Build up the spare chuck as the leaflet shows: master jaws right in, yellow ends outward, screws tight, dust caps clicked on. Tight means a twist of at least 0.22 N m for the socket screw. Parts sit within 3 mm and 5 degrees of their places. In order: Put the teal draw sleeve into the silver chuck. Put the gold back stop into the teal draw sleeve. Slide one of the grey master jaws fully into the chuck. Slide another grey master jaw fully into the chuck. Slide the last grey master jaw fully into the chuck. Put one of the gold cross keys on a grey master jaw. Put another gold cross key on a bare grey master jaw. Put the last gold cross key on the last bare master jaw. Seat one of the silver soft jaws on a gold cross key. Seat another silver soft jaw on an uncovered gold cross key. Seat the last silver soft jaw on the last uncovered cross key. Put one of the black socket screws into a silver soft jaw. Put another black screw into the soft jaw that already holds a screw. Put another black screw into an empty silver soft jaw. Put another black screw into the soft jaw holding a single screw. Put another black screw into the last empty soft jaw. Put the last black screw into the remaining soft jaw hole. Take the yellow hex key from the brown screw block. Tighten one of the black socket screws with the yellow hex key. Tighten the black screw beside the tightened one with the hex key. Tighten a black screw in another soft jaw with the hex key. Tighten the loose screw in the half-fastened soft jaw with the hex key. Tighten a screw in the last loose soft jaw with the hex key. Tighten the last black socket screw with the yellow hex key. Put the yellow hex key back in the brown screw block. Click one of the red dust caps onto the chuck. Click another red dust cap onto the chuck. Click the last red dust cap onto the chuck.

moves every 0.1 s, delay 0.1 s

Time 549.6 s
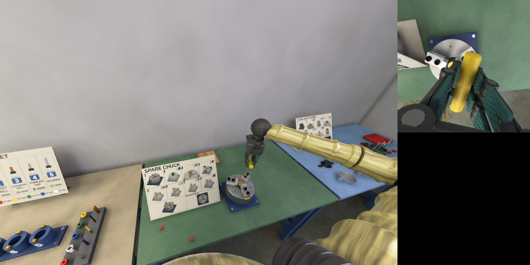C534 R574639384500600500599500484020e668585308

R501499500501449500500
R500500500501448500500
R500499500500448500500
R500499500500449500500
R500499500500449500500
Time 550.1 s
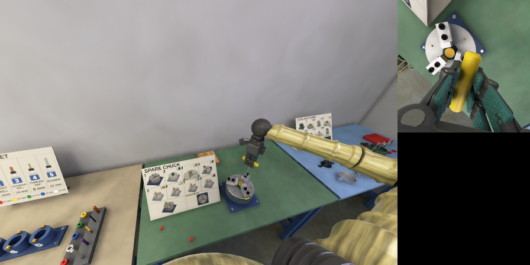C534 R575639384500600500569500572020e668586308

R500499500500448500500
R500499501500448500500
R500499501500449500500
R500499501500449500500
R499499501501449500500
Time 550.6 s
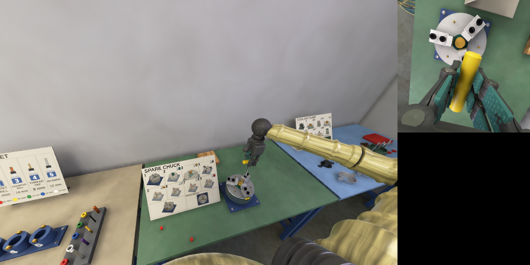C534 R575639384500600500470500596020e668586308

R499499501501448500500
R499499500500448500500
R498499500500449500500
R498500500500449500500
R498500500500448500500
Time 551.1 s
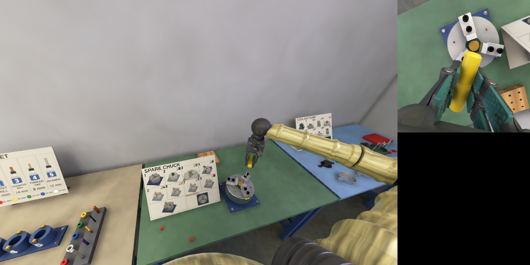C534 R575639385500600500405500530020e668585309

R498499500500448500500
R499499500500460500500
R499499499500481500500
hold
hold
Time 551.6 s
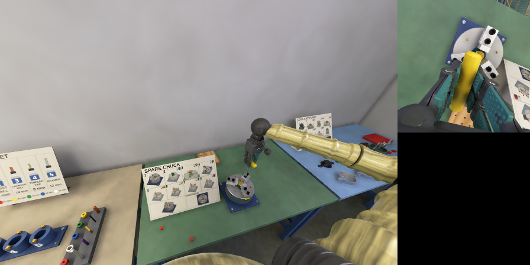C534 R574639385500600500406500465020e668585309

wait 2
R499501500
R499503500
R499503499
R500502499501503500500
R500501499501508500500
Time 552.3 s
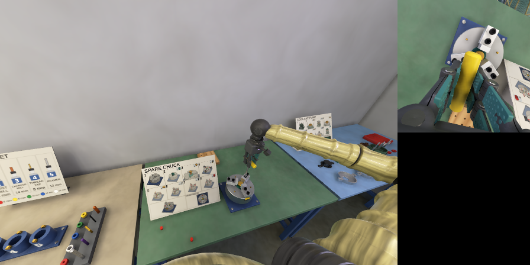C534 R574641385500600500406500465020e668585309

R500500499500520500500
R500500500499537500500
R500500500499548500500
R500500499500551500500
R500500499500552500500
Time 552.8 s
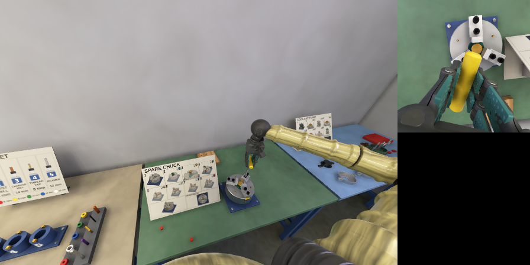C534 R575641385500600500403500525020e668585309

R501500499500552500500
R500500499500552500500
R500500499500551500500
R500500498500551500500
R500500498500552500500
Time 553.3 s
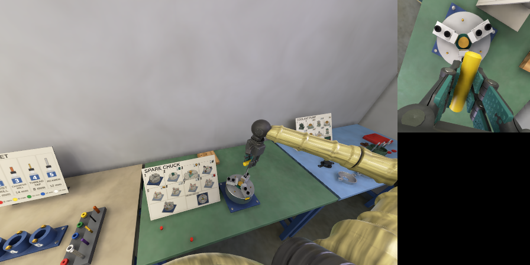C534 R575641384500600500466500594020e668586308

R499500499500552499500
R499500499499552499500
R499500499500552499500
R499500498500551499500
R499500499500551500500
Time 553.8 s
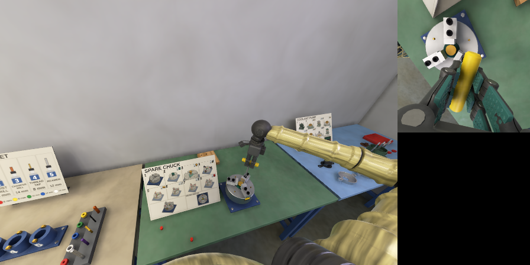C534 R575641384500600500559500581020e669586308

R499500499500552500500
R498500499499552499500
R498500500499552499500
R498500500499552499500
R499500500500551500500
